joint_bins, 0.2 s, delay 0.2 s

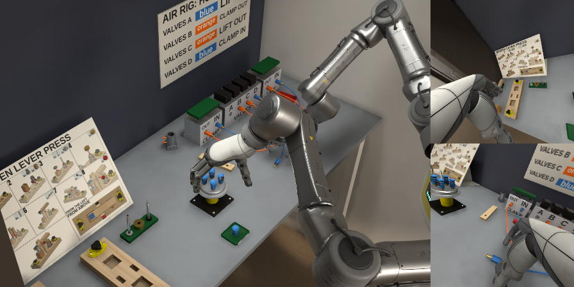R joints 54 108 -88 125 -148 31 -71, 440 -482 39, 15 25 -96, 86 -51 0, 27, tips 15 21 122, 17 81 124, 7 47 80, -10 43 71. L joints 92 33 -59 100 62 -99 80, 674 -31 355, 0 0 -100, -100 0 0, 104, tips 9 10 133, 25 -112 135, 6 -113 135, -11 -113 131. Torso joints 730. Base. Camera 775 931 1276, -6 -76 -64, -100 6 3

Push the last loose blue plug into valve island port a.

124 123 128 126 118 127 135 47 128 129 128 128 127 128 128 128 128 128 128 128 128 128 128 128 128 128 128 255 128 128 128 128 128 128 128 128 128 128 128 128 128 128 128 128
